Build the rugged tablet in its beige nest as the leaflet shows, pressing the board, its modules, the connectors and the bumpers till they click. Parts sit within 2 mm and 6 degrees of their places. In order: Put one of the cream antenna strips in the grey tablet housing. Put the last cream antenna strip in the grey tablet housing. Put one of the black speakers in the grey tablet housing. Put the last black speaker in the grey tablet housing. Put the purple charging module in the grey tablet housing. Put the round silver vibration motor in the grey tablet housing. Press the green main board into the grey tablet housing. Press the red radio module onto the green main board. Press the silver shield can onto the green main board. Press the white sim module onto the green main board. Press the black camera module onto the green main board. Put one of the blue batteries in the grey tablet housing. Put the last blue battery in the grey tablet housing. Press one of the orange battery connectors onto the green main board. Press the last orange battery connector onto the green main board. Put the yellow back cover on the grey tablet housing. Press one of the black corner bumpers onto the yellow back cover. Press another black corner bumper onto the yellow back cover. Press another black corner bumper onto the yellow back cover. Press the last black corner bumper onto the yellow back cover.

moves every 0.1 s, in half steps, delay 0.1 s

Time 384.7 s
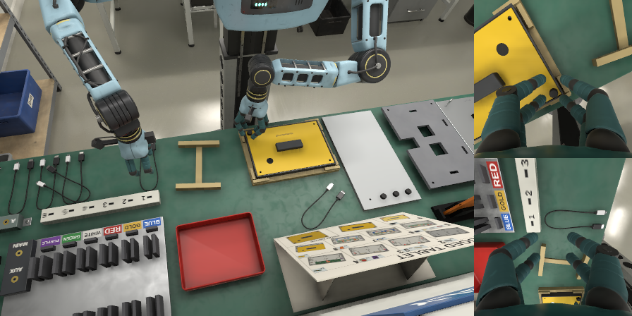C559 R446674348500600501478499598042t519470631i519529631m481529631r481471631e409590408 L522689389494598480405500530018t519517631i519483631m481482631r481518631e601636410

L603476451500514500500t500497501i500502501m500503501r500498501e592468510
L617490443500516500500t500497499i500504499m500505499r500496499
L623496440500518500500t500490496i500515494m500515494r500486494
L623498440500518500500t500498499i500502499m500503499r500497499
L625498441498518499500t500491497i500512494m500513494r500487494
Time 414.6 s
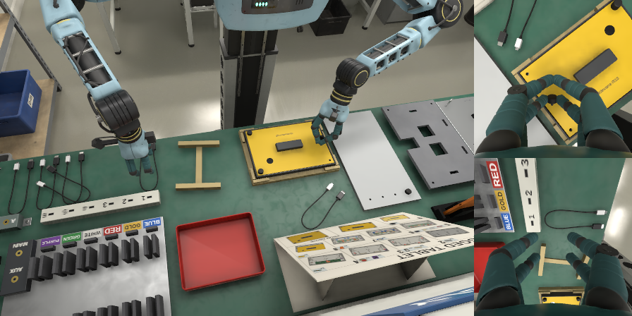C559 R446674348500600501478499598042t519470631i519529631m481529631r481471631e409590408 L579688382480590461411500545000t519506630i519495631m481485631r481512631e650616445

L513498486476526514500
L513498486477526516500
L513498486477524516500
L514498485476522518500
L514498485476522521500
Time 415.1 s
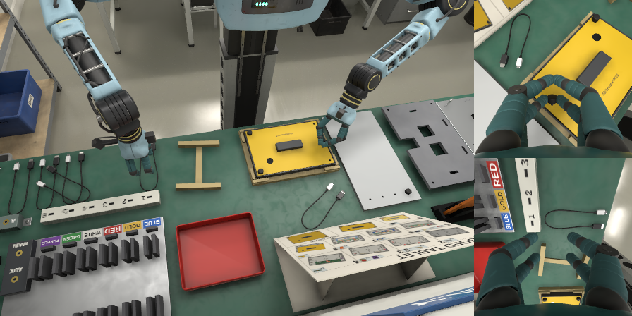C559 R446674348500600501478499598042t519470631i519529631m481529631r481471631e409590408 L581687379463579452421500561000t519506630i519495631m481485631r481512631e653611451

L515498486475520523500
L516498484475516523500
L516498484474512524500
L517498482474508524500
L518500485473504526500
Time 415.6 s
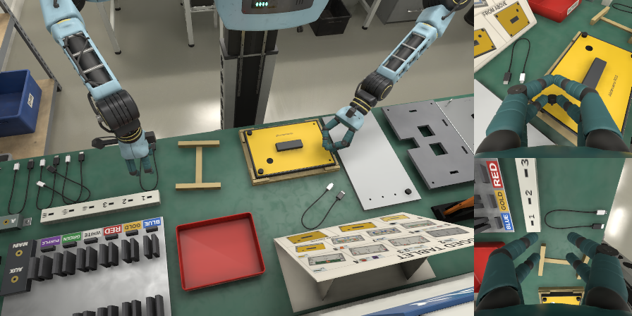C559 R446674348500600501478499598042t519470631i519529631m481529631r481471631e409590408 L584687375445562445429500571000t519506630i519495631m481485631r481512631e654607452

L516502484473500526500e496516500
L514504487473500526500
L513508489473500526500
L515512490473500526500
L513518494473498526500
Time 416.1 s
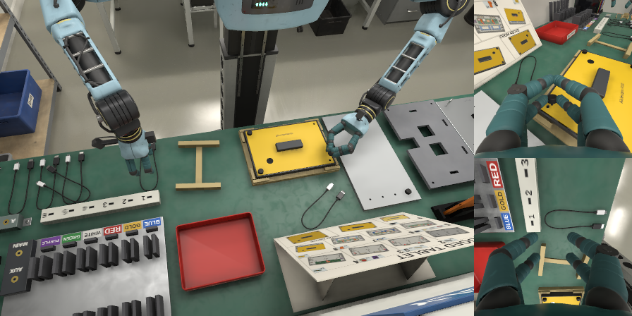C559 R446674348500600501478499598042t519470631i519529631m481529631r481471631e409590408 L586687371434539436430500572000t519506630i519495631m481485631r481512631e653610451

L512520495476498525500
L507518500479498520500
L503514502485500514500
hold
hold
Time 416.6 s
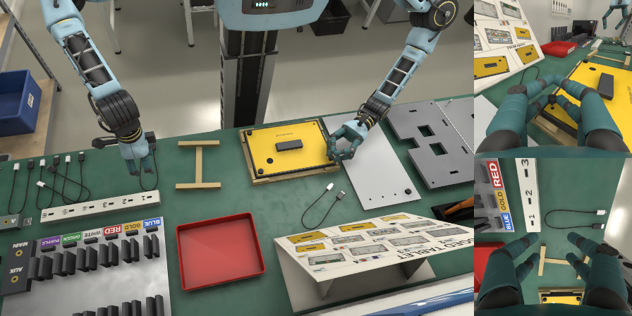C559 R446674348500600501478499598042t519470631i519529631m481529631r481471631e409590408 L588690370430518431430500571000t519506630i519495631m481485631r481512631e650618448

hold
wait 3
L501502503
L501504503
L501506503
L501506503
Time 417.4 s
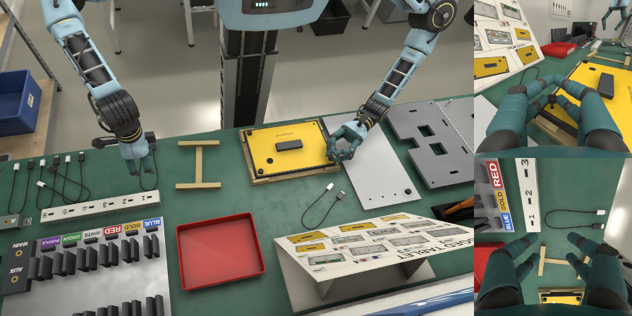C559 R446674348500600501478499598042t519470631i519529631m481529631r481471631e409590408 L588691370430518431430500571000t519506630i519495631m481485631r481512631e649619448

L501506503
L501506503
L502506504
L502506504
L502504504
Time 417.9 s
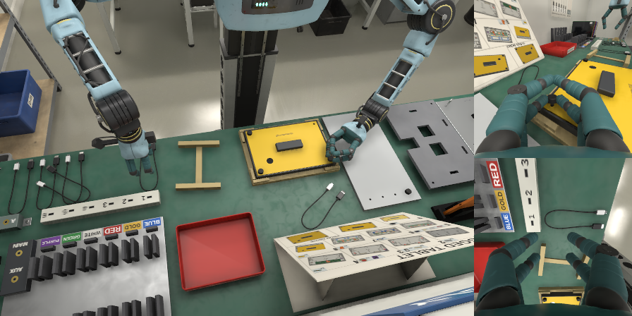C559 R446674348500600501478499598042t519470631i519529631m481529631r481471631e409590408 L588692371430518431430500571000t519506630i519495631m481485631r481512631e648620447

L502504504
L502502504
L502502504
hold
hold
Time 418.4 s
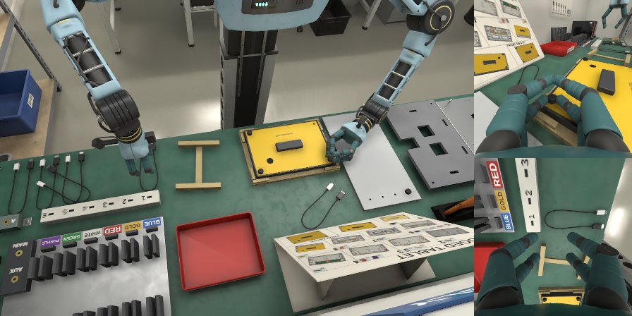C559 R446674348500600501478499598042t519470631i519529631m481529631r481471631e409590408 L589693371430517431430500571000t519506630i519495631m481485631r481512631e648621447

hold
L502504504t500484491i500525484m500527486r500473486
L504506505t500475483i500537470m500540473r500461472
Lt500471479i500541463m500544466r500457465
L502502504t500473480i500540464r500458466
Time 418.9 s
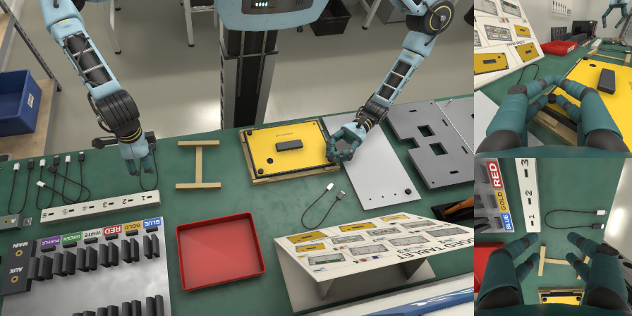C559 R446674348500600501478499598042t519470631i519529631m481529631r481471631e409590408 L589694371430518431430500571000t519505630i519496630m481486631r481511631e648621447

Lt500482488i500530476m500533478r500469478
L493500496499500502500t500501498i500505494m500505497r500498498
Lt500515502i500485500m500487503r500516504
Lt500516502i500483501m500485503r500518504
Lm500486503r500516504
